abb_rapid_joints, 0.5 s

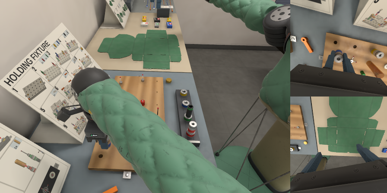R joints 53 90 -25 115 -78 115 -153, 528 -612 274, 0 0 -100, 0 -100 0, 110. L joints 93 26 -92 89 92 -89 47, 845 16 62, 0 0 -100, -27 -96 0, 24. Torso joints 580. Base. Camera 798 336 516, -17 -72 -67, -98 22 1
T_ROB_R: MoveAbsJ [53.0,90.2,-25.4,114.9,-77.7,114.5,-152.6], vmax, fine, tool0;
T_ROB_R: g_MoveTo 110.0;
T_ROB_L: MoveAbsJ [92.9,26.1,-91.7,88.7,92.2,-89.2,46.7], vmax, fine, tool0;
T_ROB_L: g_MoveTo 24.4;
Set_torso [579.7];
Set_base [0.0,0.0,0.0];

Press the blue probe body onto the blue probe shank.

T_ROB_R: MoveAbsJ [52.9,90.2,-25.5,114.9,-77.8,114.3,-152.6], vmax, fine, tool0;
T_ROB_L: MoveAbsJ [95.2,26.4,-90.0,102.4,94.7,-91.0,60.2], vmax, fine, tool0;
T_ROB_L: g_MoveTo 0.4;
Set_torso [581.4];
